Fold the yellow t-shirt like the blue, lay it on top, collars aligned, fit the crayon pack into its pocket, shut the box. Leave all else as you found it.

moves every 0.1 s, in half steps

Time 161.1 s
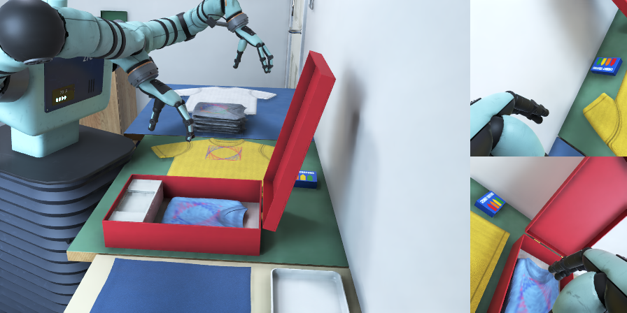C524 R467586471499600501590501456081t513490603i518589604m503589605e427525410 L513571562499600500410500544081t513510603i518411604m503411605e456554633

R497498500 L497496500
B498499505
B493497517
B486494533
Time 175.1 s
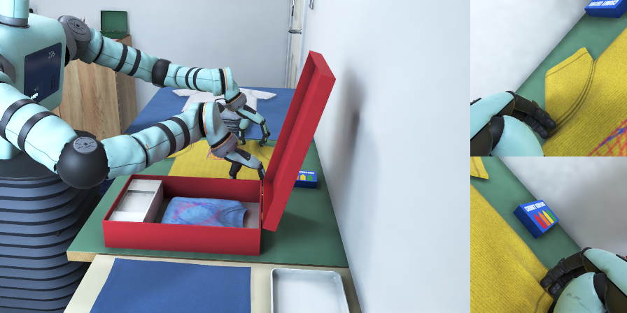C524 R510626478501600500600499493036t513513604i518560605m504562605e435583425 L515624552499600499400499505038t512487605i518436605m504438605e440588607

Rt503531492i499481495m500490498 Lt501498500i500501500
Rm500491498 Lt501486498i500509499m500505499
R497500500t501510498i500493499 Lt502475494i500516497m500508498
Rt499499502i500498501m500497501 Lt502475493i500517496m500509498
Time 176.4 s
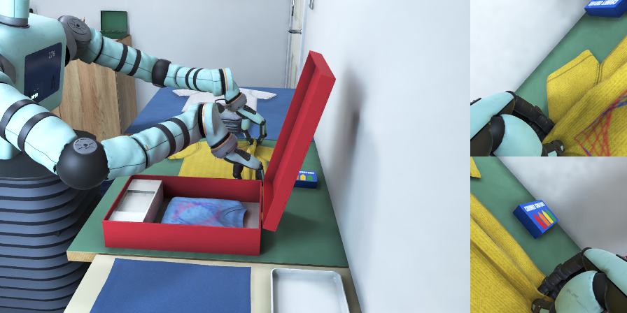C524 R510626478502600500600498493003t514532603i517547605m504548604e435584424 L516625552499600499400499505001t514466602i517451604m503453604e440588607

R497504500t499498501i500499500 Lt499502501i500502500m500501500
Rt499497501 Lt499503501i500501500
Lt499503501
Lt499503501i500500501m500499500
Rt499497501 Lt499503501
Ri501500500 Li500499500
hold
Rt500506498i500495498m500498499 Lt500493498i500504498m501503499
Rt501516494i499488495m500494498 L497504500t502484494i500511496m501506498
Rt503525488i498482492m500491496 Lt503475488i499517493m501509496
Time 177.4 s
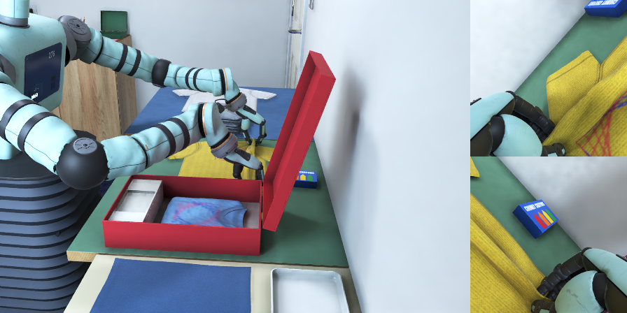C524 R510626478502600500600498493002t514532603i518546604m503547604e435584424 L515625552499600499400499505001t513467603i518453604m504454604e440588607

Rt503525487i498482491 Lt503476488i499516493
Rm501492496
Rt503525487i498482491 Lt502475487m500508496
Rm501492497 Li498516492m500509496
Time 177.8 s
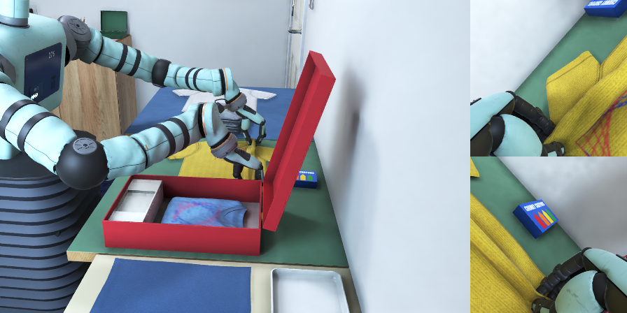C524 R510626478502600500600498493000t514533603i518545605m504545604e435584424 L515625552499600499400499506000t513467603i517454604m504455604e440588607

Rt503525487i498481491 Li499517492
Rt503526487
Rm500492496
Ri498480490
R497504500t503527486m500491496 Lt502474487m499509496
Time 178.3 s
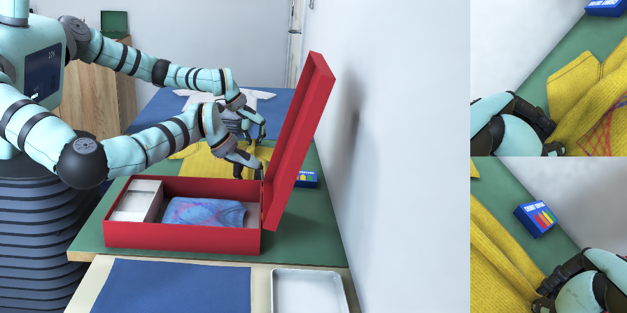C524 R510626478502600500600498493000t514533603i518544605m503544604e435584424 L516625552499600499400499506000t514467603i519454604m505455604e440588607

hold
hold
Rt503528486 Li498517492
hold
Li498518491m501509495
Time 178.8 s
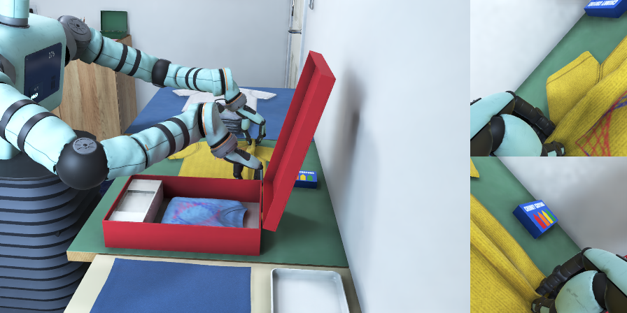C524 R510626478502600500600498493000t514533604i518544605m503543604e435584424 L515625552499600499400499506000t513467603i517454604m503456604e440588607

Ri497479490
R498504501500500500500m502492495 L498502501
R497496500t503528485 L497496500500502500500
R497486500t503529485i497479489m501491495 L497488500t503473486
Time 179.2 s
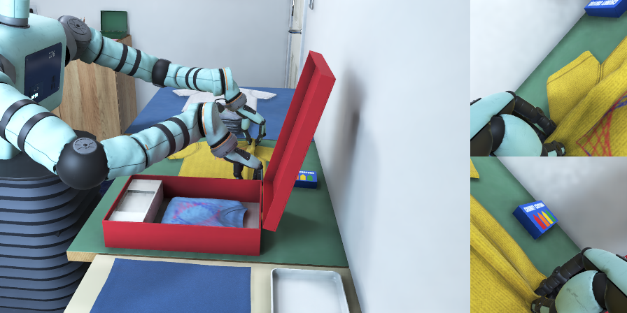C524 R510625478502600500600498493000t514532604i518544606m505543604e435584424 L515625552499600499400499506000t514467603i518454605m502456604e440588607

R497472500 L496472501500500497500m502509496
R497460500500500497500 L494456502499500496500
R494454499m497492496 L493452501499500496500i498519491
R493454501499498498500 L494454499500500497500
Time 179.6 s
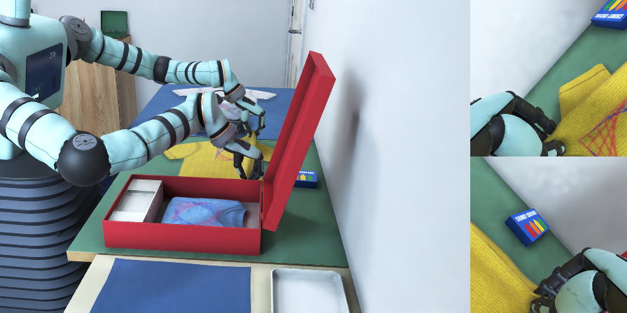C524 R510618478503600500600497493000t515532604i519544606m506543604e435581423 L515617552502600499400502506000t514466603i518454605m503459604e440585609

R493454501 L497456500500500497500
R496454501m501492496 L497458500500500497500i499520490m501507496
R496462501502500499500i497478489 L496464498500500497500
R497474500 L496474498
